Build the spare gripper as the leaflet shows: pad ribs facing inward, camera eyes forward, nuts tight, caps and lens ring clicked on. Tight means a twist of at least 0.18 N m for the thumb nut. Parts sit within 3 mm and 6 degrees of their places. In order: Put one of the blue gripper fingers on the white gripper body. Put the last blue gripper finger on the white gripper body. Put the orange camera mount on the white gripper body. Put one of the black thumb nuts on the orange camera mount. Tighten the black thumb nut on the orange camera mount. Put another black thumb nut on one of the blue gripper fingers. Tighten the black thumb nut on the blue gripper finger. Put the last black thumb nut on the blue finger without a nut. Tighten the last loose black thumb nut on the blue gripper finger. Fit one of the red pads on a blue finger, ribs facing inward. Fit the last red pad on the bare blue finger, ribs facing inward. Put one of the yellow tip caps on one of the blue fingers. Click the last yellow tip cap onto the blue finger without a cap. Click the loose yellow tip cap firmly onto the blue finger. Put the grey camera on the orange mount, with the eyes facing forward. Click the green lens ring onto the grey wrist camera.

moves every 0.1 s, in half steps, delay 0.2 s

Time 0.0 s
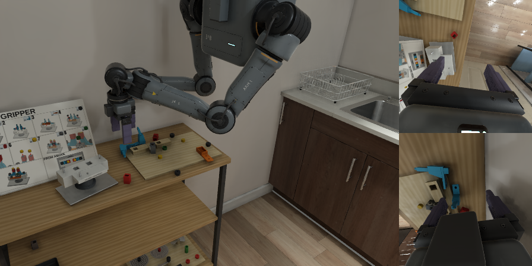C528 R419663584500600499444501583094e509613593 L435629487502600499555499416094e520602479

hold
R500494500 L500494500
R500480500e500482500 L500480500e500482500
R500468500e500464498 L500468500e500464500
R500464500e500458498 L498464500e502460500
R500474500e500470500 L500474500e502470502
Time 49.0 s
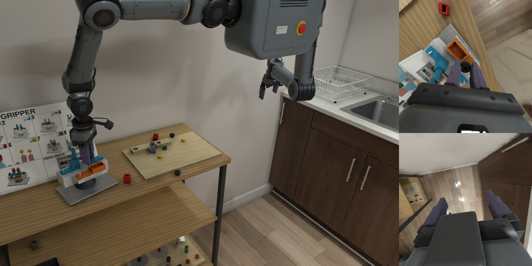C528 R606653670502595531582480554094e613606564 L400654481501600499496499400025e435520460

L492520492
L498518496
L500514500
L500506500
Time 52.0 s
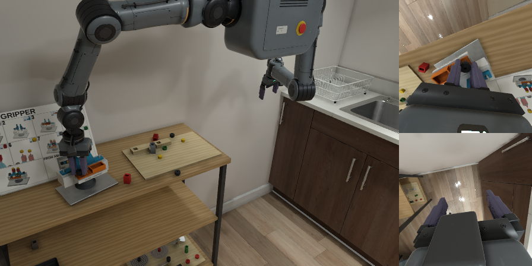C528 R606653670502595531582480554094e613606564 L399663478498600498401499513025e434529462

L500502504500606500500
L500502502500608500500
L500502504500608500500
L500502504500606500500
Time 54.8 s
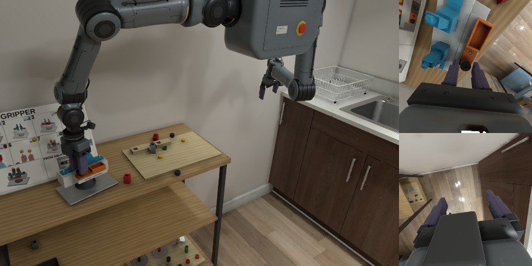C528 R606652670502595531582480554094e613606564 L397661479501600501591499458032e434527462

L500500500500388500500
L500500498500386500500
L500500500500386500500
L500500500500386500500
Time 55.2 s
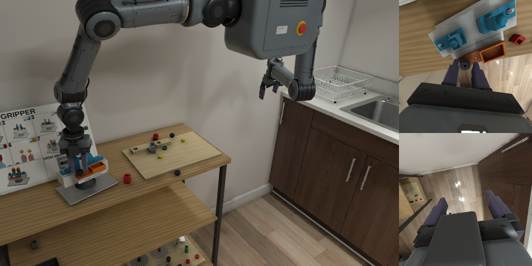C528 R606652670502595531582480554094e613606564 L397661478500600501587499549032e434527462

L500500500500386500500
L500500500500386500500
L500500500500386500500
L500500500500386500500
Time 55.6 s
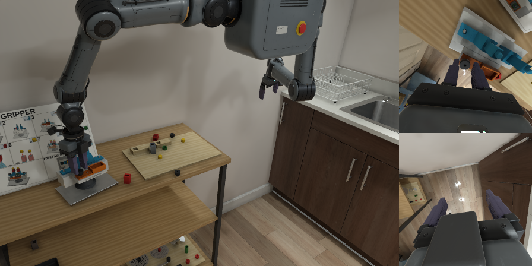C528 R606652670502595531582480554094e613606564 L398661478500600501528499596032e434527462

L500500500500386500500
L500500500500386500500
L500500500500386500500
L500500498500386500500
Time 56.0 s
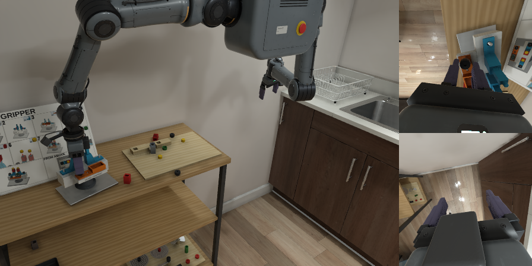C528 R606652670502595531582480554094e613606564 L399661478499600500435499576032e434527462

L500500500500386500500
L500500500500386500500
L500500500500386500500
L500500500500386500500
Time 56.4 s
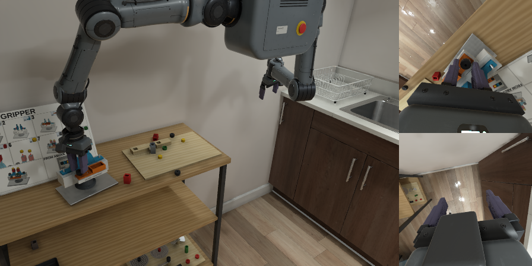C528 R606652670502595531582480554094e613606564 L399661479499600499400499509032e434527462

L502500500500386500500
L502500500500386500500
L500502498500386500500
L500502500500386500500
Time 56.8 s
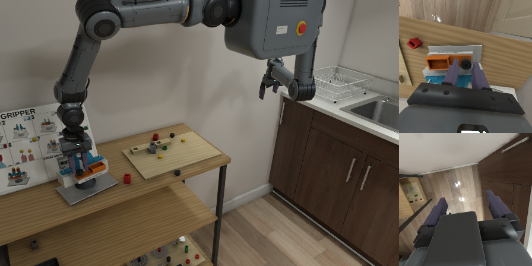C528 R606652670502595531582480554094e613606564 L399661479499600498430498429032e434526462

L500500500500386500500
L500498500500388500500
L500500500502406500500
L500500502502428500500
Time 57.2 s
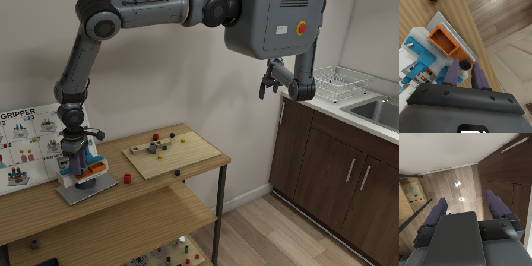C528 R606652670502595531582480554094e613606564 L398661479501600499519498402032e434527462

L500500502500460500500
L500500502500488500500
L500500500
hold
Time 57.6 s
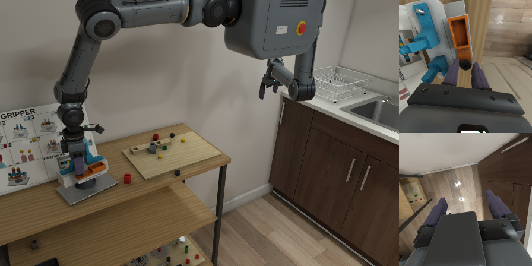C528 R606652670502595531582480554094e613606564 L397661479501600499543499410032e434527462

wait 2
L500508498
L500516496500500500492
L502512498
hold
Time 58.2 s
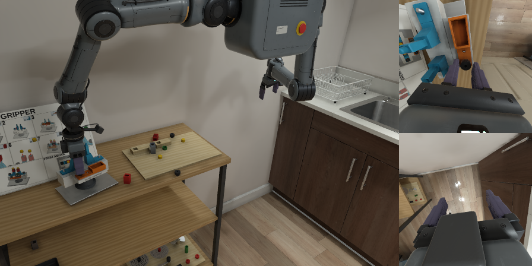C528 R606652670502595531582480554094e613606564 L397663479501600499543499410032e434528462

hold
hold
L502500498498500500492
hold
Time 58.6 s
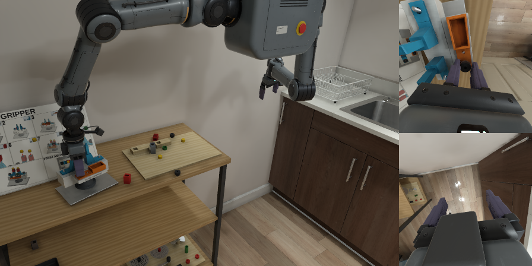C528 R606652670502595531582480554094e613606564 L397663479501600500543499410026e434528462

hold
L500500498500504498500
L500500500500526498500
L500500500500554500500
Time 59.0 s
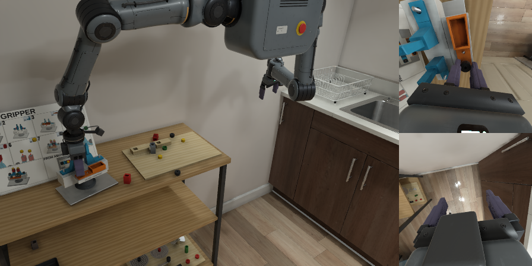C528 R606652670502595531582480554094e613606564 L397663479501600499542499409025e434529462

L500500500500580500500
L500500500500598500500
L500500500500606500500
L500500500500606500500
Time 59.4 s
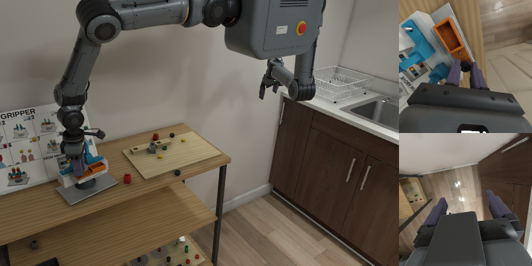C528 R606652670502595531582480554094e613606564 L398663479501600499485499401025e434529462

L500500500500606500500
L500500500500606500500
L500500500500606500500
L500500500500606500500
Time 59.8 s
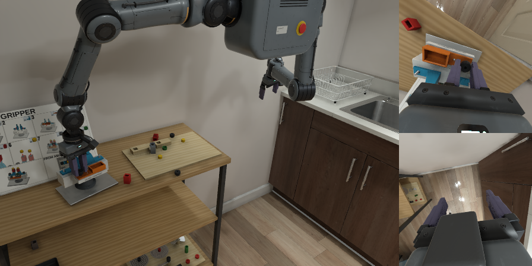C528 R606652670502595531582480554094e613606564 L399663479500600499424499435025e434529462

L500500500500606500500
L502500502500608500500
L502500502500608500500
L502500502500606500500
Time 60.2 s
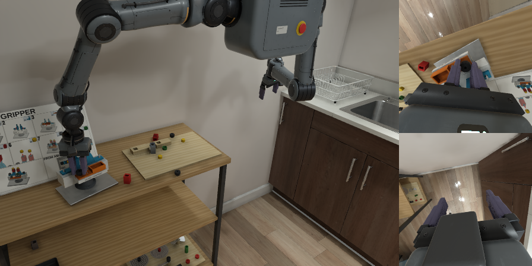C528 R606653670502595531582480554094e613606564 L399663478499600499401499512025e434529462

L502500500500606500500
L502500500500606500500
L502500500500606500500
L502500500500606500500
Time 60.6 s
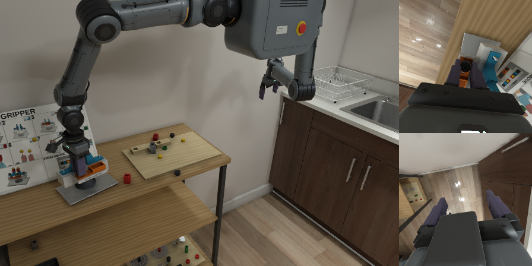C528 R606652670502595531582480554094e613606564 L398663477498600500441499581025e434529462

L502500500500608500500
L502500500500608498500
L502500500500606498500
L502500500500606500500
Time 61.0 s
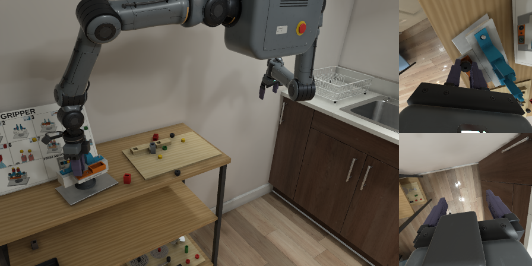C528 R606652670502595531582480554094e613606564 L398663477499600501520499598025e434529462

L502498500500606500500
L502498500500606500500
L502498498500606500500
L502498498500606500500
